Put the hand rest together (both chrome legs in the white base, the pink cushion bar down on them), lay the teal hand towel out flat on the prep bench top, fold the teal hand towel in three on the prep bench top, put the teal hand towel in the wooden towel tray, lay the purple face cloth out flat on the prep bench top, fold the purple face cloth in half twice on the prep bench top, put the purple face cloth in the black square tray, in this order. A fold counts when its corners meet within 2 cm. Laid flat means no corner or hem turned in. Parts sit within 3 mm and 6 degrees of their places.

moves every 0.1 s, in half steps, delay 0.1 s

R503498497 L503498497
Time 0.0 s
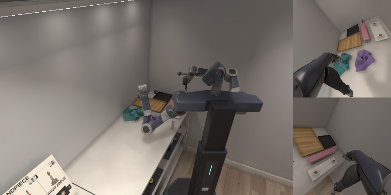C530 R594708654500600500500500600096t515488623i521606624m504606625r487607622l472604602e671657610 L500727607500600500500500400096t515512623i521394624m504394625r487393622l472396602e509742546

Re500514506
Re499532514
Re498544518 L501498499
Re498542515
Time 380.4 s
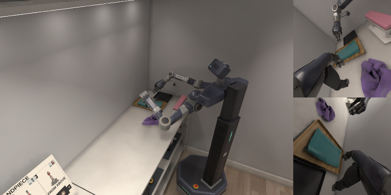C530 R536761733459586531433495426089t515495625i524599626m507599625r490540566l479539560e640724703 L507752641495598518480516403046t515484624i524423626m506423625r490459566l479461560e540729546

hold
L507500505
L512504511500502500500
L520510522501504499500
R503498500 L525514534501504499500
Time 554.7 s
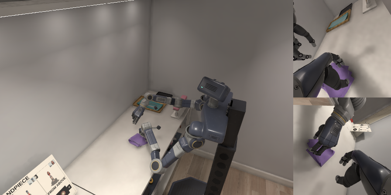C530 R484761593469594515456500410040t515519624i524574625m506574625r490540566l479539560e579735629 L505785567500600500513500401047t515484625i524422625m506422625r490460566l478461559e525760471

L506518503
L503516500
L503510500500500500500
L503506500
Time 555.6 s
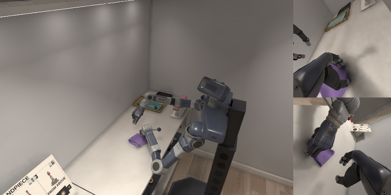C530 R484761593469594515456500410040t515519624i524574625m506574625r490540566l479539560e579735629 L506790568500600500512500401047t515484625i524422625m506422625r490460566l478461559e527762471

L503506500
L504506499
hold
hold
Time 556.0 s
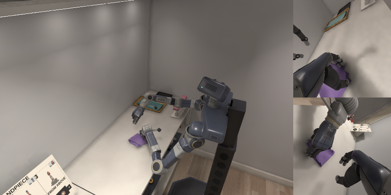C530 R484761593469594515456500410040t515519624i524574625m506574625r490540566l479539560e579735629 L506791568500600501512501401047t515484625i524422625m506422625r490460566l478461559e527762471

hold
L501502501t501496500i500504500m500504500
L501502504t501495500i500505500m500505500
L501502507i500505500
L501502507t500495500i500504500m500504500
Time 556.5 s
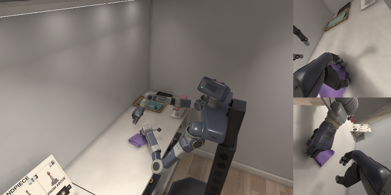C530 R484761593469594515456500410040t515519624i524574625m506574625r490540566l479539560e579735629 L506791569500600500512500401043t515483625i524425625m506425625r490460566l478461559e527762471

L501502504t500497500i500501500m500501500
Lt501492499i499503500m500503500r500500498l501500499
Lt501488498i499505499m500505499r500500497l501500497
Lt501488498i499506499
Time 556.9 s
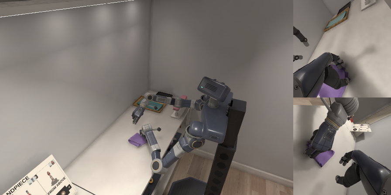C530 R484761593469594515456500410040t515519624i524574625m506574625r490540566l479539560e579735629 L506791570500600500512500401036t515479625i524428625m506428625r490460566l479461559e526762472

Li500505499m500505499r500500497
Lt500498500m500502500r500500497l500500498
Lt500501500l500500498
Lt500502501i500500501r500500497l500500498
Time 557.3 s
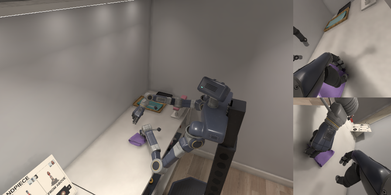C530 R484761593469594515456500410040t515519624i524574625m506574625r490540566l479539560e579735629 L506791570500600500512500401019t516469623i523435624m506434624r490460562l479461556e527762472

Lt500503501r500499499l500499499
Lt500502501l500499500
L501500501t500496500i500502500m500503500
L501500504t500494498i500503499m500504499r500499499l500499499
L500502506t500495499m500503500r500499498l500499498
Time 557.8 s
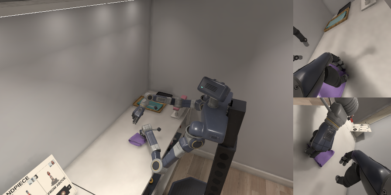C530 R484761593469594515456500410040t515519624i524574625m506574625r490540566l479539560e579735629 L506791570500600500512500401018t515469624i523436625m506435624r490459560l479460554e526762472

L500502506t500499500
Lt500502501i500499501
Lt500503501m500499501r500500501l500501501
Lr500500502l500501502
L503502500r500501503l501501503
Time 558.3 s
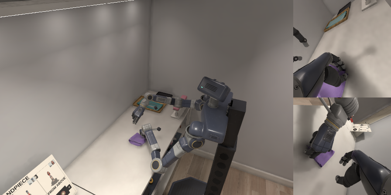C530 R484761593469594515456500410040t515519624i524574625m506574625r490540566l479539560e579735629 L505791571500600500512500401014t515467623i523438625m506437624r490458559l478459553e526761473

Lr500501503
Lt500502501l500501502
L501502499r500500502l500501502
Lt500497500i500502500m500502500l500500501
L501502501t501493498i500504499m500504499r499499498l500499498
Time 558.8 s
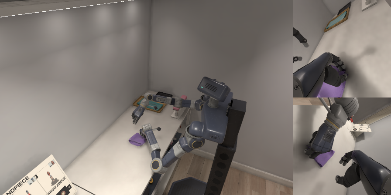C530 R484761593469594515456500410040t515519624i524574625m506574625r490540566l479539560e579735629 L506791571500600501512501401015t515467624i523438625m506437625r490459563l479461557e526761473

L500502503t501492498i500505499m500505499l501499498
L500502503r500500497l501499498
Lt500498500r500499497l500499498
Lt500501500m500500501l500500498
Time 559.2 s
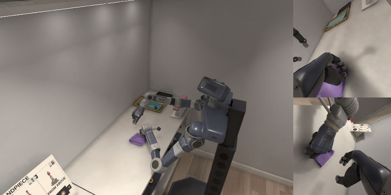C530 R484761593469594515456500410040t515519624i524574625m506574625r490540566l479539560e579735629 L505791572500600500512500401004t516461622i523443624m506441624r490459560l479459555e526761474

Lt500502501i500499501r500499498l500500498
Lt499503501r500501500l500501500
Lt499503501r500501502l500500501
Lr500501503l500501503
Lr500500503
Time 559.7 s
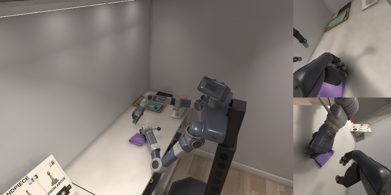C530 R484761593469594515456500410040t515519624i524574625m506574625r490540566l479539560e579735629 L505791572500600501512501401006t515463623i523442625m506442624r490459559l478460554e526761474

L501500499t500502501r500500503l501501503
L501496499
L501494501t500502501r500501502
L501492501l500500501
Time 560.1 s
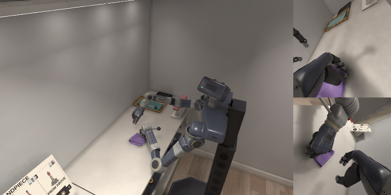C530 R484761593469594515456500410040t515519624i524574625m506574625r490540566l479539560e579735629 L505791572500600500512500401008t515465624i523442625m506441625r490459563l479461557e526761474

L503490500
L503490500r500500501l500500501
hold
hold
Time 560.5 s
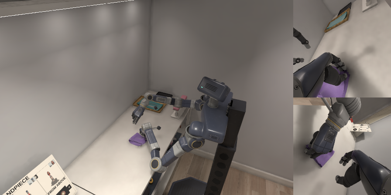C530 R484761593469594515456500410040t515519624i524574625m506574625r490540566l479539560e579735629 L505789572500600500512500401009t515466624i523442625m506441625r490460564l479461558e525760474

hold
L501496499t500501500i501499500m500499500
L501494499t500506501i501493501m500493501r500500501l500500501
L503492497t500513501i501486501m500486501
L504490499t500515500i500484500m500484500r500500501l500500501
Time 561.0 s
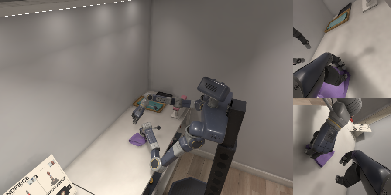C530 R484761593469594515456500410040t515519624i524574625m506574625r490540566l479539560e579735629 L505788572500600500512500401016t515469625i524438626m506437625r490460565l479461559e525760475

L504486499r500500501l500500501
L506482497
L506476495
L506472495t500501500
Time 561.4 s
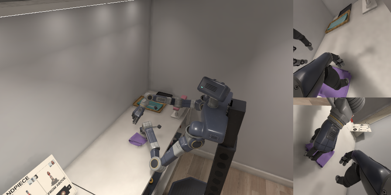C530 R484761593469594515456500410040t515519624i524574625m506574625r490540566l479539560e579735629 L506785572500600500512500401043t515482624i524424625m506424625r490460566l479461560e524759475

L506464495
L507460493e482480500
L506474495
hold
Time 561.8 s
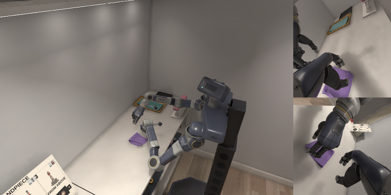C530 R484761593469594515456500410040t515519624i524574625m506574625r490540566l479539560e579736629 L507778571499600501512501401044t515483624i524424625m506423625r490460566l479461560e521757474

hold
hold
L500502500500498500500t500491500i500508500m500508500
L500504500t500488500i500512500m500512500
L501510501500496500500t500495500i500505500m500505500
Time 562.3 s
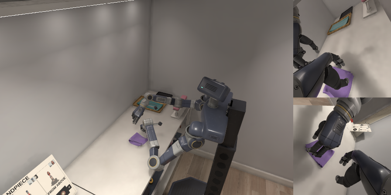C530 R484761593469594515456500410040t515519624i524574625m506574625r490540566l479539560e579736629 L507778571500600500513500401036t515478625i524428625m506427625r490460566l479461560e521756474

L500516503500492500500t500495499i500502500m500502500r500500499l500500499
L500520503500490500500t500498500i500503500m500503500r500501500l501500500
L500522503500490500500t500497500i500502500m500502500r500500499
L500524503500490500500t501494499i499504499m500504499r500500498l500500499
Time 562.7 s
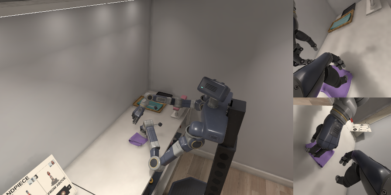C530 R484761593469594515456500410040t515519624i524574625m506574625r490540566l479539560e579736629 L507782571500600500519500402023t515472624i524434625m506434625r490460566l479461559e523758474

L499524501500490500500t500499500i500501500m500501500r500499500l499500500
L500520500t500496499i500503500m500503500r500500499l500500499
L501516499t499500500i500499500m500500501r500500501l500500501
L504512499t500502500i500499500r500500501
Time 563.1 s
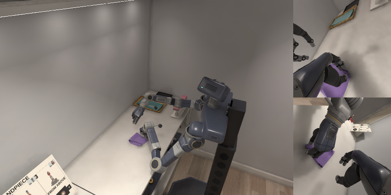C530 R484761593469594515456500410040t515519624i524574625m506574625r490540566l479539560e579736629 L506787572500600500524500403017t515468624i524437625m506436625r490460565l479461559e525761474

L503508500t500503501i500499500
hold
L501500499
hold
hold
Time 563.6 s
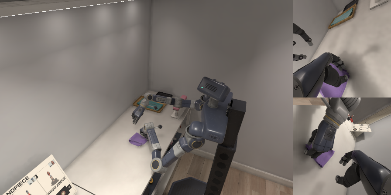C530 R484761593469594515456500410040t515519624i524574625m506574625r490540566l479539560e579736629 L506788572500600500524500403020t515471625i524436625m506436626r490460566l479461560e526762474

L503506500
L504512502
L504512502
L503510500
L504506499
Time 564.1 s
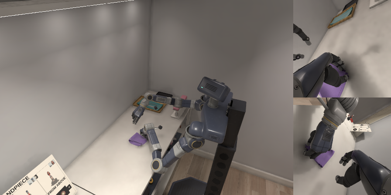C530 R484761593469594515456500410040t515519624i524574625m506574625r490540566l479539560e579736629 L507791572500600500524500403020t515471625i524436625m506436626r490460566l479461560e527763474

hold
hold
L501504499500500500500
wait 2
L501504501t500498500m500501500
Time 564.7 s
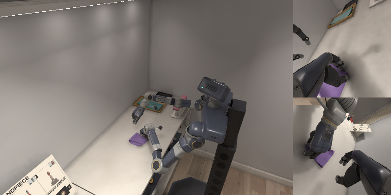C530 R484761593469594515456500410040t515519624i524574625m506574625r490540566l479539560e579736629 L507791572500600500524501403020t515471624i524436625m506436625r490460566l479461560e527763474

L501506504t501494499i500502500m500503499r500500499l500500499
Lt501489497i499504499m500505498r500500497l501500497
L501506504t501487497i499505499
Lm500503499r500500497
